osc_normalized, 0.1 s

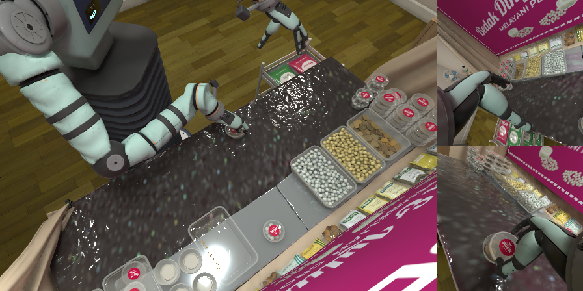R 474 -97 29, 10 26 -96, 94 -34 1, 39, tips 13 4 98, 13 74 99, 6 37 56. L 560 -25 317, 0 0 -100, -100 0 0, 81, tips 13 10 103, 18 -89 104, 3 -89 105. Camera 509 -573 775, -9 47 -88, 98 19 0

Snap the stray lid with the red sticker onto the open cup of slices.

[0.010, 0.013, -0.028, 0.012, -0.005, 0.000, 0.41, 0.000, 0.000, 0.000, 0.000, 0.000, 0.000, 0.000, 0.000, 0.000, 0.000, 0.000, 0.000, 0.000, 0.000, 0.000, -1.00, 0.000, 0.000, 0.000, 0.000, 0.000, 0.000, 0.000, 0.000, 0.000]
